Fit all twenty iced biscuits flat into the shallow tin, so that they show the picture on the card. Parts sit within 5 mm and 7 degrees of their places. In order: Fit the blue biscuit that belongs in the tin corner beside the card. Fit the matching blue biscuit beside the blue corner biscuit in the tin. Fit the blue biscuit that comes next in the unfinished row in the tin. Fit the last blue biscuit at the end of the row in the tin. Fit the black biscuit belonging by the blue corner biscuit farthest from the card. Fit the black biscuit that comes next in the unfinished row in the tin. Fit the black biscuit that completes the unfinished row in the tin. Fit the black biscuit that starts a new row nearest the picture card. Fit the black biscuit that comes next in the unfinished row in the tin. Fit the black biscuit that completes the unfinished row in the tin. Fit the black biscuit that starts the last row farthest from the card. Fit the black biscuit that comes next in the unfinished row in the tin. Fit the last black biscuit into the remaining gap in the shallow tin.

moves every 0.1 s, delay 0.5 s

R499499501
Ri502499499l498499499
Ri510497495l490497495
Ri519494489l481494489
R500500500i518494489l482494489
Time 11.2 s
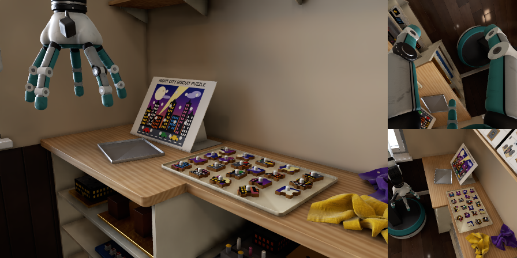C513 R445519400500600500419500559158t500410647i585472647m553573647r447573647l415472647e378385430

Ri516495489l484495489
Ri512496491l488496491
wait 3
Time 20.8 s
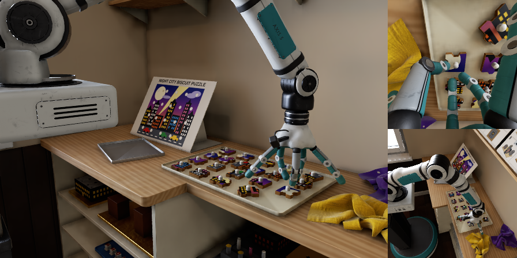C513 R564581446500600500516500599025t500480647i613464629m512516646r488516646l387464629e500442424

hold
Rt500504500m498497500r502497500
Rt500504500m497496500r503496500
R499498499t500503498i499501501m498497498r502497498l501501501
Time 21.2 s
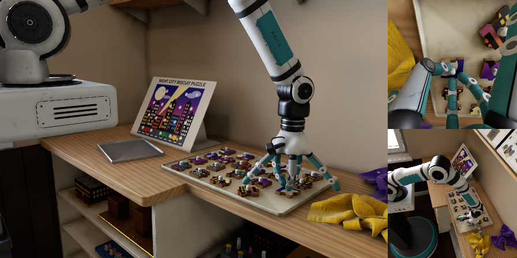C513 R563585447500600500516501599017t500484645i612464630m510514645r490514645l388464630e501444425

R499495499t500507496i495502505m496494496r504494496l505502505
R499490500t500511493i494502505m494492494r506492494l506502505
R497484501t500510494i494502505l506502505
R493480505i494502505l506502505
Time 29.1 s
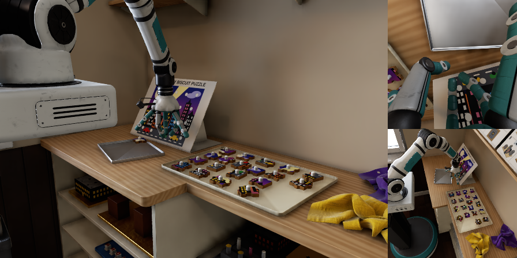C513 R479574541500600501549500587024t500480647i612464629m512516646r488516647l388464630e454441470

R564499480500504500500
R565501483499504499500
R562504487499505499500
R553508491500504499500
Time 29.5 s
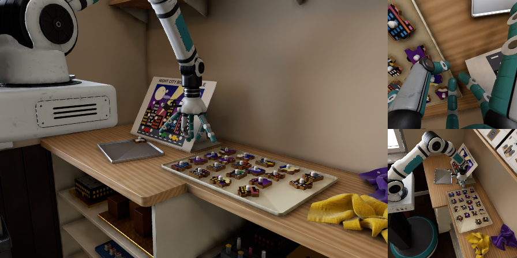C513 R508574527499600500556500583024t500480647i613464629m512516646r488516647l388463630e467441464

R541510495501503499500
R525509497
R512506499
R504502499
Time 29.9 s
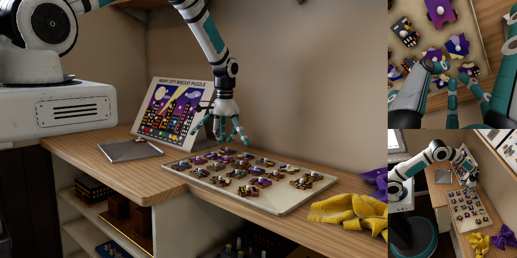C513 R533575521499600500561501579024t500480647i613464629m512516646r488516647l388464630e480450460

R501499499500500500500
hold
hold
hold
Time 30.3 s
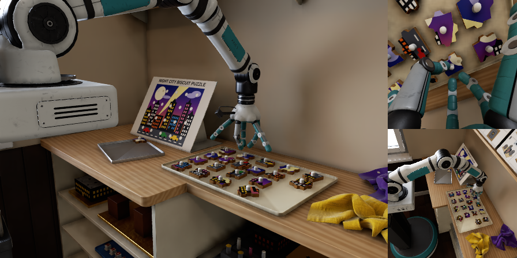C513 R546579521500600500563500578024t500480647i613464629m512516646r488516647l388464630e487459459

hold
R499499499
R499500499
hold
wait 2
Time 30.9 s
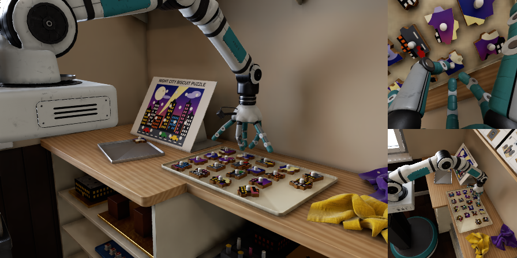C513 R546579521500600500563500578024t500480647i613464629m512516646r488516647l388464630e487459459

R500502499
R500505498t500502500m499499500r501499500
R499511498t500503499i500500501r501498500
R499514498t500506497i498500502m497497498r503496498l503501503
R500510499t500503500i500500501m499499500r501498500l500500499
R501504499t500503501m498497501r502496500l499500499
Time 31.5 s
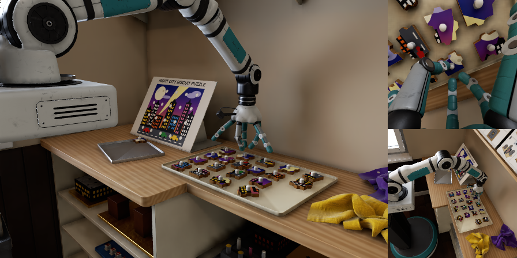C513 R546580521500600500563500578024t500480647i613464629m512516646r488516647l388464630e487460460

hold
Rt500504500m498497500r503497500
Rt500504500m497495500r503497500
Rt500503499m498497499r502498499l501500501
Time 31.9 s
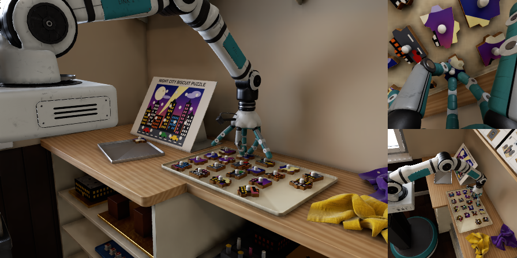C513 R545585520499600500563501578017t500485645i612464630m510514645r490514646l389464631e488463460

R499495499t500506496i499500501m496495496r503495496l505501505
R499490499t500507495i495501504m496495496r504495496l506502505
R497484499t500507496i493502506r504495497l506502505
R492481498500501500500t500508496i493502506m496495497r504495497l506502505
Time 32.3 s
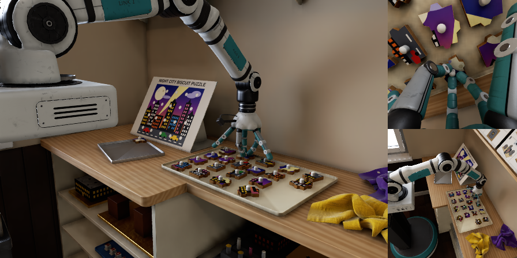C513 R546586521500600500563500578011t500488647i611464631m508511647r492511647l387463629e488464460

R480480498500502500500i494502505r505494496l506502505
R466481499500503500500m495494496l506502505
R451487500500504500500i497501502l506502504
R441493502500505500500t500508496m495493496r505493496l505502503
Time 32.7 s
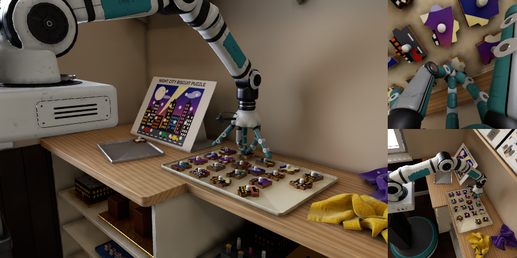C513 R545582521500600500563500578008t500489646i607465634m507510646r493510646l393465634e487461460

R438498506500506501500t500508495
R439500509500506501500t500509495l505501503
R441500512500506500500t500510494m494492495r506492495l505502503
R442498516500506500500
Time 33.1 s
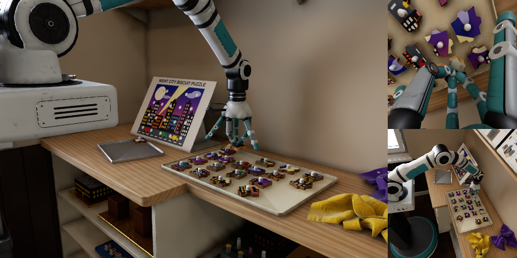C513 R531575521500600500566500575008t500489646i601467639m507510646r493510646l399467639e479448460

R443497519500506501500i503499498
R445497522500506501500m494493495r506493495l502500501
R447498525500506501500
R449499529500506501500
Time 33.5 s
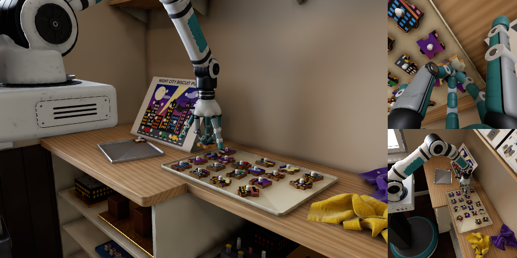C513 R504575525501600500573499568007t500489646i597468642m507510646r493509646l405469643e467439463

R451499534500506501500
R453498537500506500500t500509495
R455499541501506500500
R458500543501505500500
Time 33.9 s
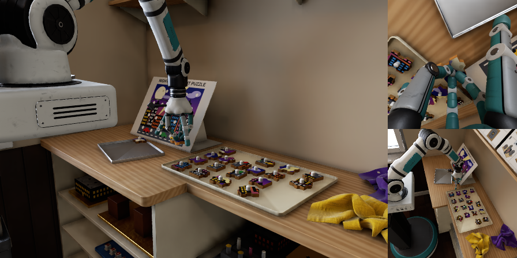C513 R479574534500600500579500561007t500489646i599468641m507510646r493509646l408470644e454438468

R465505537501504501500
R474509529501503501500
R486512518501502500500
R494513508
